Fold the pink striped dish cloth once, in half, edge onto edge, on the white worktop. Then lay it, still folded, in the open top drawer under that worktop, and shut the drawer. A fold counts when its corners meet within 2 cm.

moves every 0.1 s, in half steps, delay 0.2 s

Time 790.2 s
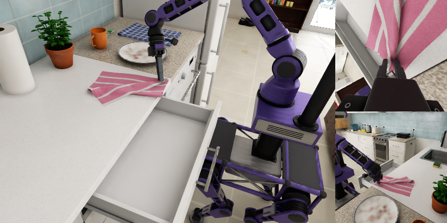C539 R500640463516582445477557579023e568547492

hold
hold
R498484508
R491464514
R481448507
R470442490500498500500
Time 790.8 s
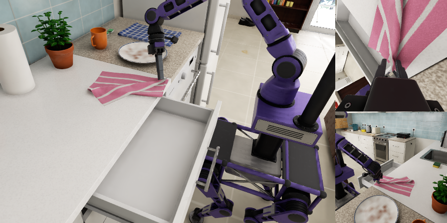C539 R500637464516582445477557579023e569546492

R460460475504490508500
R453488464510482516500
R446504458512476521500
R443508455512476521500
R442510452512476521500
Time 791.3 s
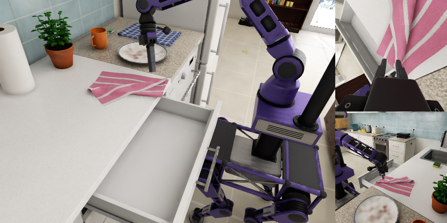C539 R489627459514586451466551579023e566547487

R442510452512476521503
R442510452512476521500
R442508452510476520500
R442508452510476520500
R441508454512476523500
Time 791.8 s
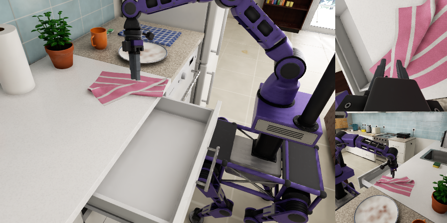C539 R474630446507593463439534572026e556553478

R440508451512476523500
R439508453512476521500
R441510454512478521500
R445506455510478520500
R455504463510482516500
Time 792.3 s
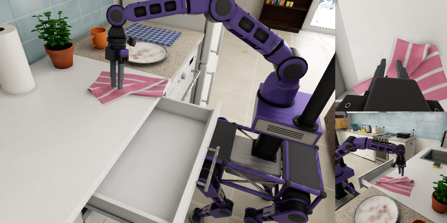C539 R457632432496596474420513558026e547563466

R469506473506488513500
R483502486
R495500496501498503500
hold
R499500502
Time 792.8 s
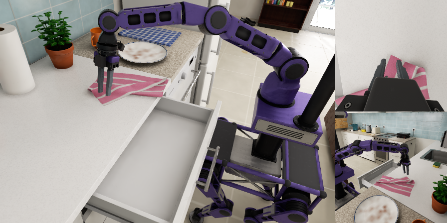C539 R449633425488597479412500548026e543571457

hold
R500500500
R501504498
R499524497495498503500
R497544497492494504500
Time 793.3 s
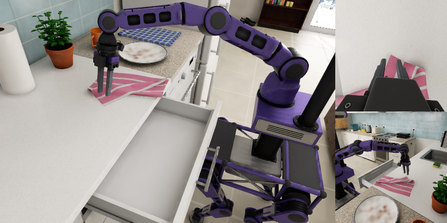C539 R449634425488597479412500548026e542571456

R496546499
R499540496
R500526500
R502516501
R500514500
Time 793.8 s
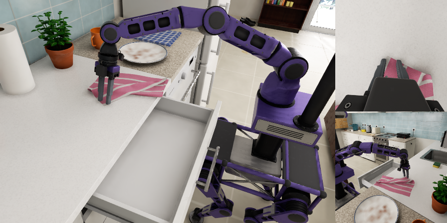C539 R448643424487596475411500546026e542572459

R500510500
hold
hold
R500508500
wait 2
R500508500500500500490
hold
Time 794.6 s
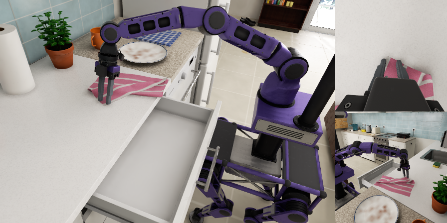C539 R448643424487596475411500546026e542572459

hold
hold
R499508502501500498492
R499506502501500498492
R502506501500500500495
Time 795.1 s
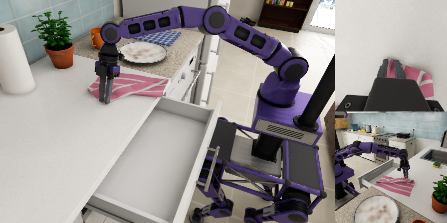C539 R448643424487596475411500546010e542572459

hold
R500508500
hold
R500506500
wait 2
R500508500
hold
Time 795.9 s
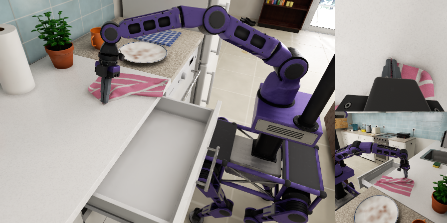C539 R448643424487596475411500546002e542572460

hold
R501490503500506500500
R502476507498514499500
R501458511494522498500
R501448515494526498500
R502446521494528498500
R500446527492530499500
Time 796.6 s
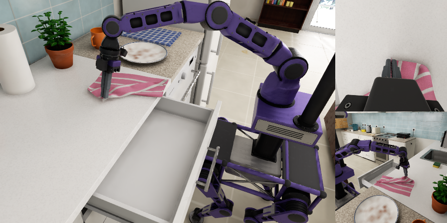C539 R448636426485595474417502556002e544568461

R498452533492530499500
R497456537494528500500
R494462540494528498500
R494466546492528499500
R493472548492528499500
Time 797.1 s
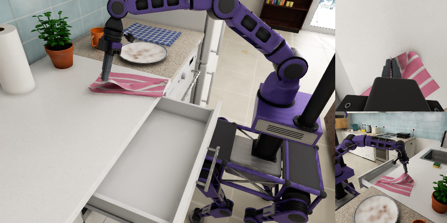C539 R448623435478594473436507576002e549560464

R492476552492528499500
R490484551494528500500
R489488553494528500500
R489496553492528499500
R489502553494528500500
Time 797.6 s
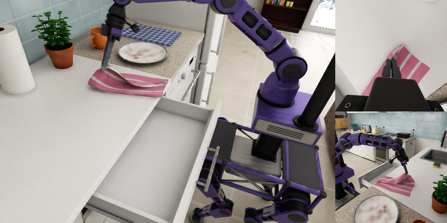C539 R446616448471592474459513590002e552556470

R490506545494524498500
R492506531496518499500
R496504520498510499500
R500500506
hold
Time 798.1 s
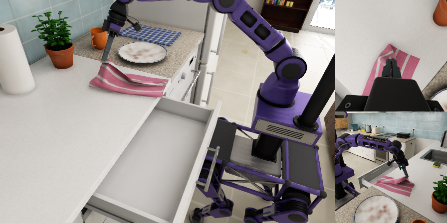C539 R443617460467591475479518596002e552557474

hold
hold
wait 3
R498504506497506501500
R494510513497512501500
R492512518496516501500
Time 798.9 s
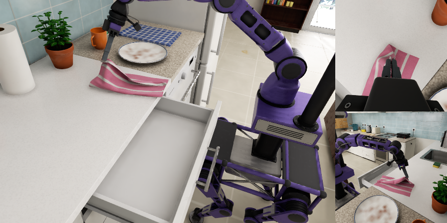C539 R443617460466591475480518596002e552557474

R492514518494520498500
R491516520494522498500
R489518520496522501500
R491518522496520501500
R493516521494520500500
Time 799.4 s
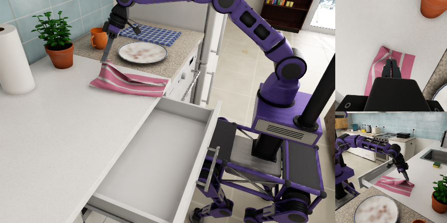C539 R441621465463590478497523597002e552557475

R491522522494522500500
R491526522496522501500
R491528522496520501500
R491526520496520501500
R491526520496518501500
